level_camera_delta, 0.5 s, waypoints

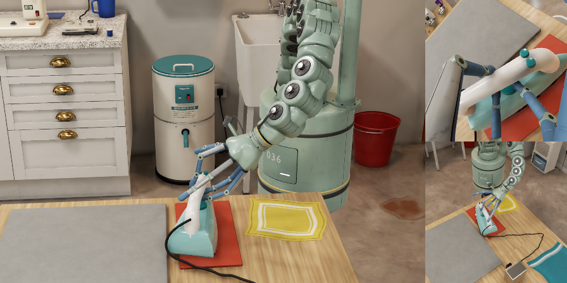R -45 834 1547, -73 67 9, 67 74 -8, 25, tips 0 -12 191, 126 -41 175, 14 19 195, -13 17 195, -126 -41 175. Camera 972, 0 42 91, 100 1 0

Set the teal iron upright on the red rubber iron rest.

R520477494500481501481t500505499i500500500m489487495r510488495l500500500
